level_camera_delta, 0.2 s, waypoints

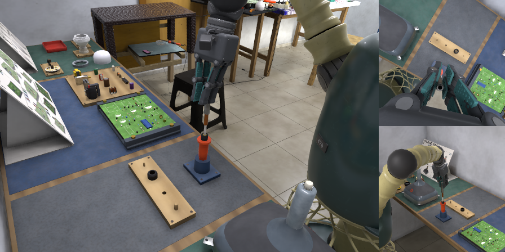R 46 310 600, -18 97 -19, -73 0 68, 13. Camera 567, 2 55 83, 100 -4 0

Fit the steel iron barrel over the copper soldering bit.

R502501498500480500488
